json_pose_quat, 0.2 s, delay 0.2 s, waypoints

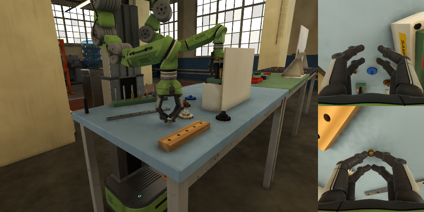R 476 -203 891, -3 2 -100, -64 -77 0, 13, tips 18 -14 147, 18 15 146, -18 7 144, -18 -8 144. L 365 397 1005, 0 0 -100, 92 -38 0, 30, tips 18 23 147, 18 -23 147, -18 -23 147, -18 23 147. Base. Camera 903 -686 1118, -68 68 -27, 71 70 -3
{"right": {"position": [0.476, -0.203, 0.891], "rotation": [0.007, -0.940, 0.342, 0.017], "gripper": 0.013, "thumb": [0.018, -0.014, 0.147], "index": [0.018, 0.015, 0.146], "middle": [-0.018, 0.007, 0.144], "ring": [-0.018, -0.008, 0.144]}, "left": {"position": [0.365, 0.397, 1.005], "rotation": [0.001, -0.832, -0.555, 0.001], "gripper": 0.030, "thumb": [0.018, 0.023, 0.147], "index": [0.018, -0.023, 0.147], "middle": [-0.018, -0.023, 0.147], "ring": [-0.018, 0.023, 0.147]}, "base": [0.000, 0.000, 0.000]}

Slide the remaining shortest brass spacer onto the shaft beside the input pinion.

{"right": {"position": [0.475, -0.202, 0.893], "rotation": [0.005, -0.940, 0.340, 0.013], "gripper": 0.000, "thumb": [0.018, -0.010, 0.145], "index": [0.018, 0.011, 0.145], "middle": [-0.018, 0.009, 0.145], "ring": [-0.018, -0.010, 0.145]}, "left": {"thumb": [0.018, 0.022, 0.147], "ring": [-0.018, 0.022, 0.147]}}
